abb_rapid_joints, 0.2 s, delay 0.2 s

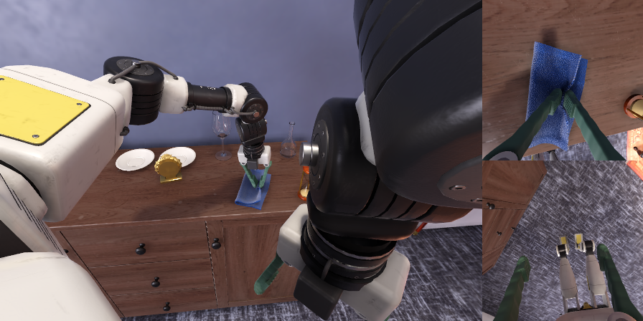R joints 153 -7 -89 112 -75 28 -147, 348 66 1057, 0 0 -100, 0 -100 0, 124. L joints -57 142 68 66 -62 5 148, 722 411 822, 18 -3 -98, 44 -89 10, 5. Torso joints 390. Camera 203 56 1393, 61 51 -60, 64 -77 0
T_ROB_R: MoveAbsJ [153.0,-7.3,-88.7,111.8,-74.7,27.5,-146.8], vmax, fine, tool0;
T_ROB_R: g_MoveTo 124.0;
T_ROB_L: MoveAbsJ [-56.8,142.2,68.4,66.4,-61.7,5.3,147.9], vmax, fine, tool0;
T_ROB_L: g_MoveTo 5.0;
Set_torso [389.8];

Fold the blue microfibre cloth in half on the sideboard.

T_ROB_R: MoveAbsJ [153.0,-7.2,-88.7,111.8,-74.7,27.5,-146.9], vmax, fine, tool0;
T_ROB_L: MoveAbsJ [-55.3,143.2,67.9,66.9,-63.3,5.1,147.8], vmax, fine, tool0;
T_ROB_L: g_MoveTo 6.9;
